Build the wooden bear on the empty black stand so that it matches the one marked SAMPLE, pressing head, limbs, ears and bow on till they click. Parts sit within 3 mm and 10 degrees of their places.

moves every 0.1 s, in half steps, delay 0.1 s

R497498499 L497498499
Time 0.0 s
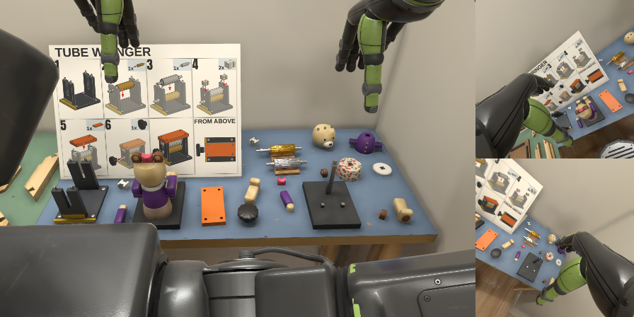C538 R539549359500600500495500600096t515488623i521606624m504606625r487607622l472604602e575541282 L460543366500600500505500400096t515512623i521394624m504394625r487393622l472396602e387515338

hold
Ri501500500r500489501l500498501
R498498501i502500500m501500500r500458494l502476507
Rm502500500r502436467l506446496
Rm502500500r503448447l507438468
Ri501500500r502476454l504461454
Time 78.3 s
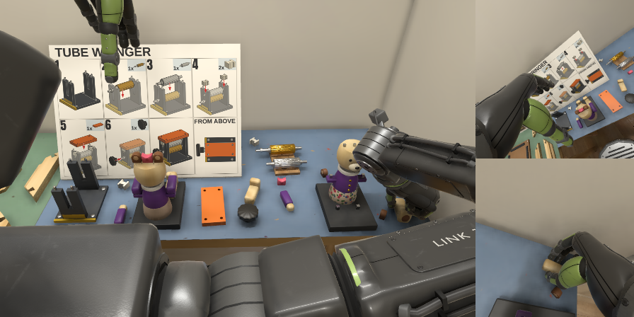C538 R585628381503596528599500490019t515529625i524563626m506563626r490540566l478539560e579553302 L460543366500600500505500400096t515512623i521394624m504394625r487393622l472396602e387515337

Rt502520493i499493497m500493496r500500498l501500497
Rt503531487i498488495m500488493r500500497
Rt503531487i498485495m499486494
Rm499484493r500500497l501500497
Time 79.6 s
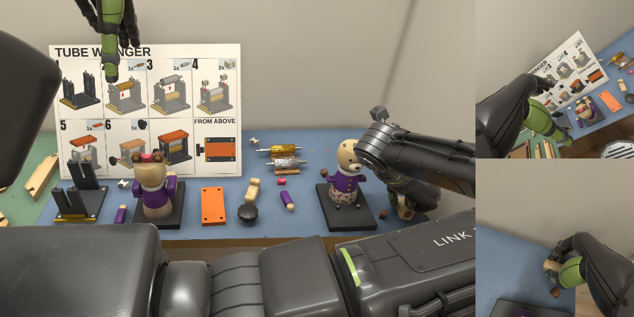C538 R585626381503596528599500490015t515533624i524562625m506564625r491541558l479539553e578551302 L461543366500600500505500400096t515512623i521394624m504394625r487393622l472396602e387515337

R477466492500496500500
R462474489500492500500r500501499l500501499
R452482488500490500500
R447488486500492500500
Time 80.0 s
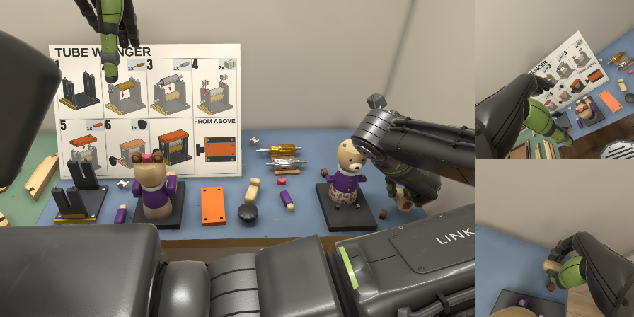C538 R581619379502596528600500493015t515533624i524562625m506564625r490542557l479540552e577547299 L460543366500600500505500400096t515512623i521394624m504394625r487393622l472396602e387515338

R446494489500492500500e496490505
R449502491500492500500
R452508492500492500500
R457510492498494501500
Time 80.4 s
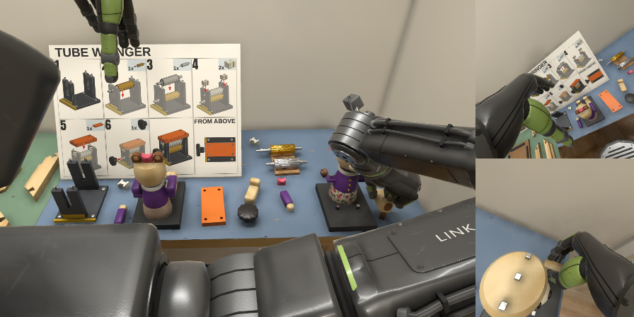C538 R570618377501596528600499499015t515533624i524562625m506564625r490542556l478541551e576545300 L460543366500600500505500400096t515512623i521394624m504394625r487393622l472396602e387515338

R467510493498496501500
R477508497500496500500
R487502498
hold
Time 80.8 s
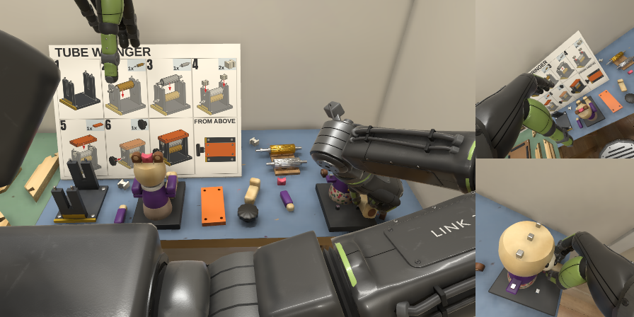C538 R563621375500596528600499503015t515533624i524562625m506564625r490542556l478541551e576546303 L460543366500600500505500400096t515512623i521394624m504394625r487393622l472396602e387515338

hold
R498498501
hold
hold
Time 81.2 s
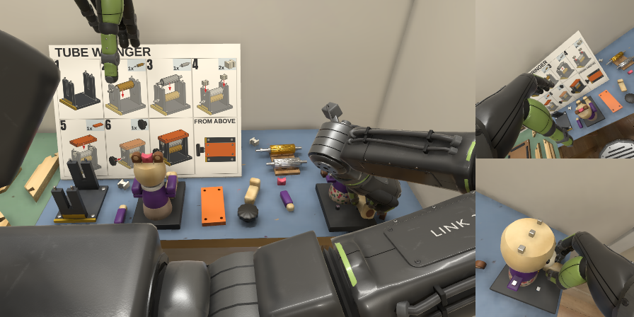C538 R562621375500596528600500503015t515533624i524562625m506564625r490542556l478541551e576546303 L460543366500600500505500400096t515512623i521394624m504394625r487393622l472396602e387515338

hold
R496498497504502500500
R495498496509502500500
R495500496509502500500
R494502497509504500500
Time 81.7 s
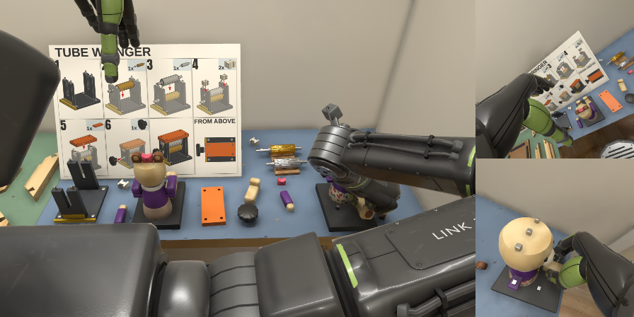C538 R562621375500595532600499502015t515533624i524562625m506564625r490542556l478541551e577547302 L460543366500600500505500400096t515512623i521394624m504394625r487393622l472396602e387515338

hold
R499502498
R499502498
R497502499
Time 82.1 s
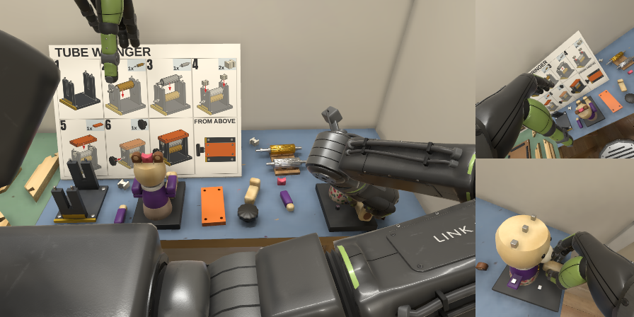C538 R562622375500594535600499500015t515533624i524562625m506564625r490542556l478541551e577548302 L460543366500600500505500400096t515512623i521394624m504394625r487393622l472396602e387515338

R497504499
hold
R498498501
hold
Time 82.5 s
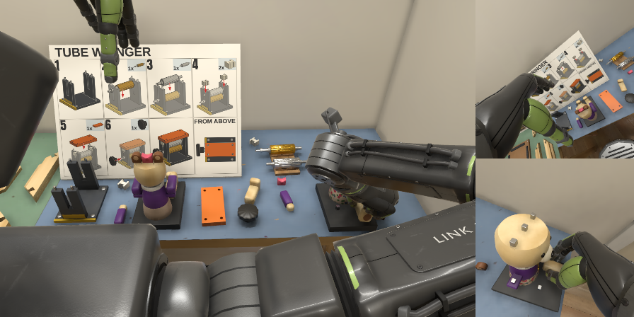C538 R561622375501594535600499500015t515533624i524562625m506564626r490542556l478541551e577549302 L460543366500600500505500400096t515512623i521394624m504394625r487393622l472396602e387515338

hold
Rt503528488m499483492r500501499l500501500
hold
hold
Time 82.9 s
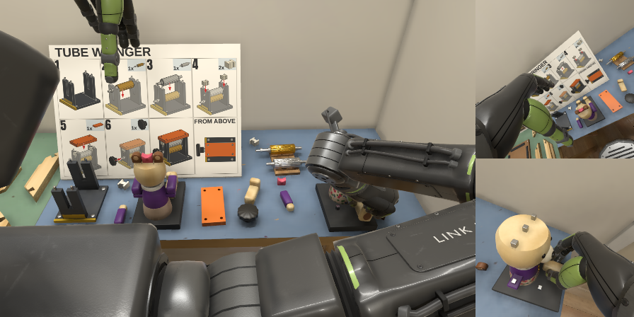C538 R561622375501594535600499500015t515533624i524562625m506564625r490543556l478541551e577549302 L460543366500600500505500400096t515512623i521394624m504394625r487393622l472396602e387515338

hold
R497502499
hold
R497504499
hold
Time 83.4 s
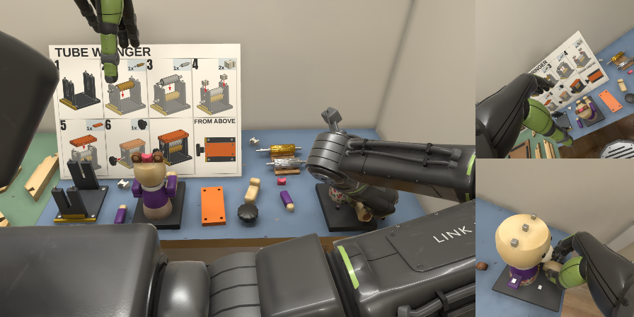C538 R561622375501594535600499500015t515533624i524562625m506563625r490543556l478542551e577549302 L460543366500600500505500400096t515512623i521394624m504394625r487393622l472396602e387515338

hold
R500502500
R497500499
hold
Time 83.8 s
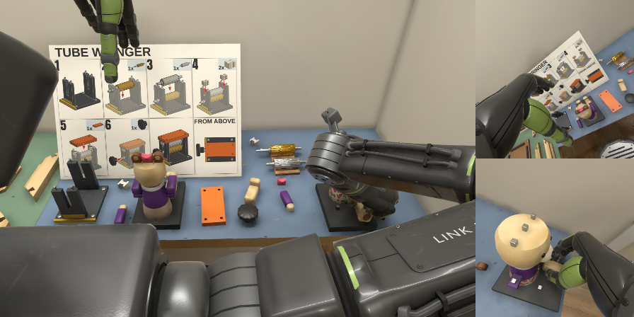C538 R562622375501594535600499500015t515533624i524562625m506563625r490543556l478542551e577549302 L460543366500600500505500400096t515512623i521394624m504394625r487393622l472396602e387515338

R497500499
hold
R495500498
R495502498
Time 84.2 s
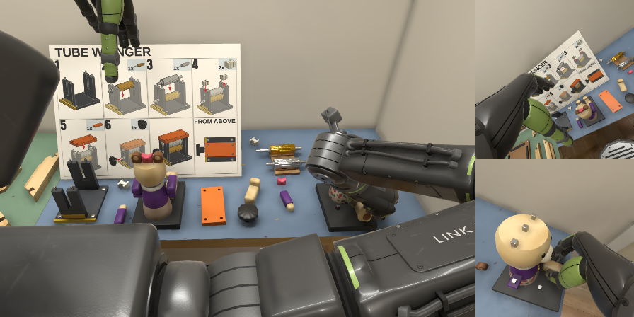C538 R561622375501594535600499500015t516533624i524562625m506563625r490543556l478542551e577549302 L461543366500600500505500400096t515512623i521394624m504394625r487393622l472396602e387515338

R497504499
Rt501527488
R495504498
R494502501
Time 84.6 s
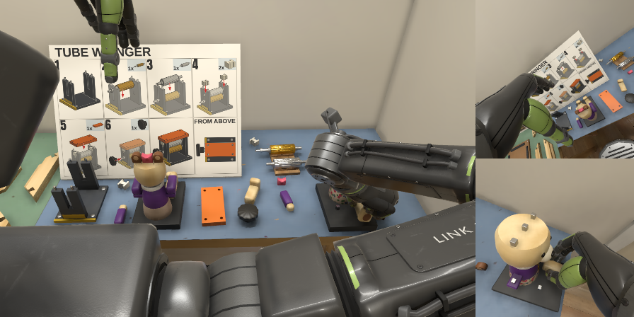C538 R561622375501594535600499500015t516533624i524562625m506563625r490543556l478542551e577549302 L460543366500600500505500400096t515512623i521394624m504394625r487393622l472396602e387515338

R495500503
hold
R498500501
hold
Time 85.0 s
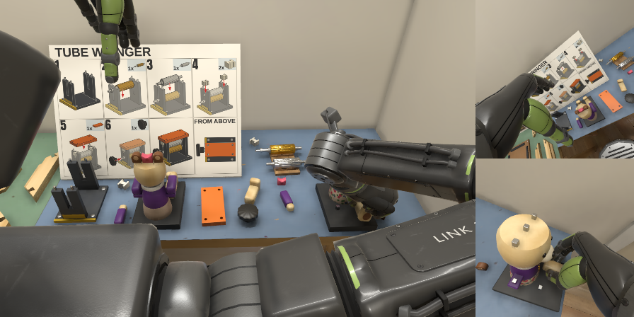C538 R561622375501594535600499500015t515533624i524562625m506564625r490543556l478542551e577549302 L461543366500600500505500400096t515512623i521394624m504394625r487393622l472396602e387515338

R499502503
hold
R498504501
hold
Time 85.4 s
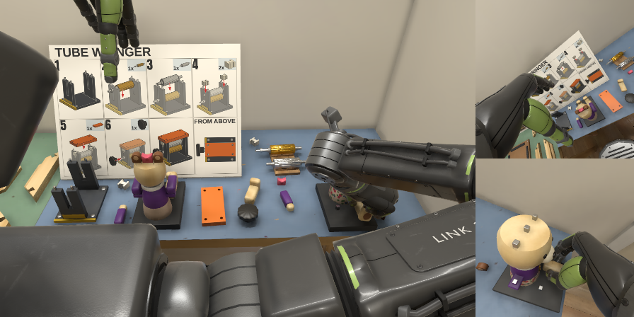C538 R562622375501594535600499500015t515533624i524562625m506563625r490543556l478542551e577549302 L460543366500600500505500400096t515512623i521394624m504394625r487393622l472396602e387515338

R501502497
R500500496
hold
R500498496
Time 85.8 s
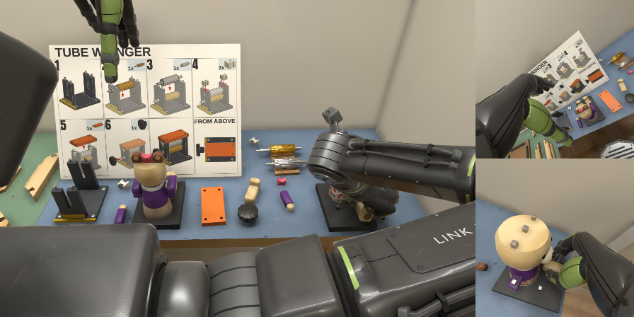C538 R562622375500594535600499500015t515533624i524562625m506563625r490543556l478542551e578549302 L460543366500600500505500400096t515512623i521394624m504394625r487393622l472396602e387515338

hold
R495502496
R496504497
hold
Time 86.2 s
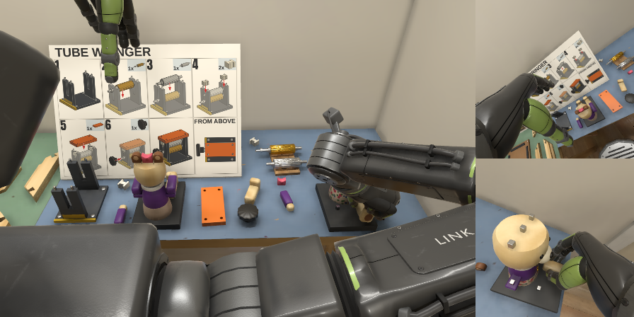C538 R562622375501594535600499500015t515533624i524562625m506563626r490543556l478542551e578549301 L460543366500600500505500400096t515512623i521394624m504394625r487393622l472396602e387515338

R496504500t502527489m500483491
hold
R498506501
hold
